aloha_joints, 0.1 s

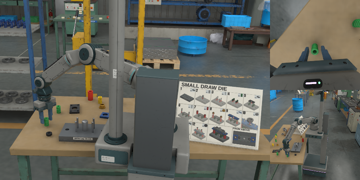R joints -61 73 13 57 -15 52 13, 321 617 35, 0 0 -100, 88 -47 0, 43. Torso joints 615. Base. Camera -1068 -55 809, 92 13 -37, 15 -99 3
[-1.069, 1.266, 0.220, 0.990, -0.267, 0.910, 0.220, 0.39, 0.615, 0.000, 0.000, 0.000]

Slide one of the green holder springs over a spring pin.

[-1.070, 1.274, 0.219, 0.985, -0.267, 0.907, 0.221, 0.39, 0.615, 0.000, 0.000, 0.000]
